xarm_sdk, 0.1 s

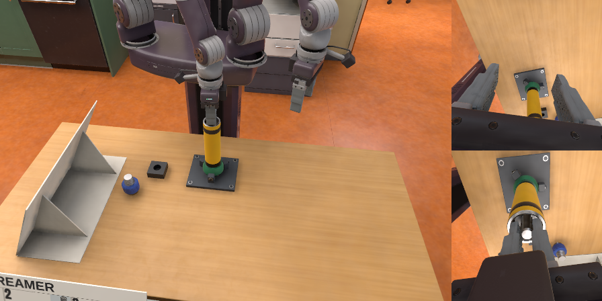R 263 136 260, 0 0 -100, 97 26 0, 18. L 246 389 376, 0 0 -100, 97 -23 0, 74. Base. Camera 978 395 893, -67 -20 -71, -29 96 1
right.set_servo_cartesian([262.9, 136.4, 260.0, 179.9, 0.1, 104.9])
right.set_gripper_position(159)
left.set_servo_cartesian([246.3, 388.8, 376.4, -180.0, -0.3, 76.6])
left.set_gripper_position(667)
base.move(0.0, 0.0, 0.0)

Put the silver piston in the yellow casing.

right.set_servo_cartesian([262.6, 136.1, 260.5, 180.0, 0.1, 104.9])
right.set_gripper_position(289)
left.set_servo_cartesian([246.2, 388.8, 376.4, -180.0, -0.3, 76.6])
